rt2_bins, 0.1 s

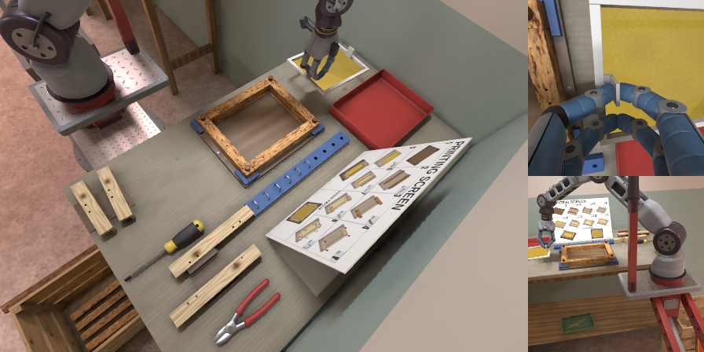R 689 571 926, 0 14 -99, 2 99 14, 0, tips 19 -6 145, 18 7 146, -18 6 145, -18 -3 145. Base. Camera 1036 -15 1505, -27 35 -90, 65 75 10

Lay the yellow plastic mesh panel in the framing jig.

0 130 119 128 131 128 129 255 128 128 128 128 128 128 128 128 128 128 128 128 128 128 128
